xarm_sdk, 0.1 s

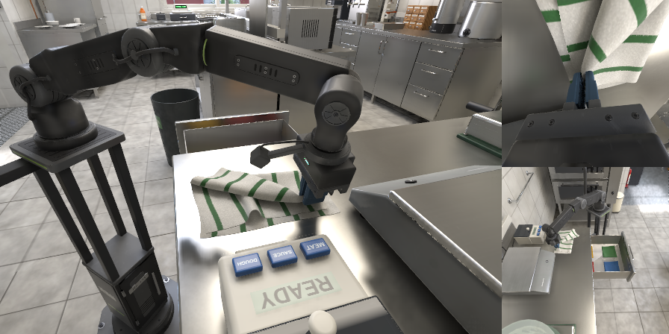R 607 86 915, -11 15 -98, -70 69 18, 6. Camera 689 -283 1211, -41 73 -55, 87 49 0
arm.set_servo_cartesian([607.0, 85.7, 914.8, 169.5, 1.4, -135.1])
arm.set_gripper_position(53)

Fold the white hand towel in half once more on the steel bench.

arm.set_servo_cartesian([611.7, 89.5, 908.8, 172.0, 1.4, -135.0])
arm.set_gripper_position(0)
